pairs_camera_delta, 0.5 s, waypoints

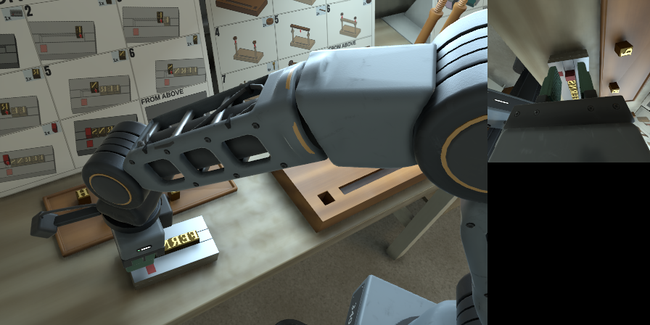R -152 121 593, -15 63 76, -43 -74 52, 30. Camera 1389, 15 -63 -76

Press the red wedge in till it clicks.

position x=+48 y=-42 z=-25 rotation rx=+0.0 ry=-0.1 rz=+0.1 grip=+62
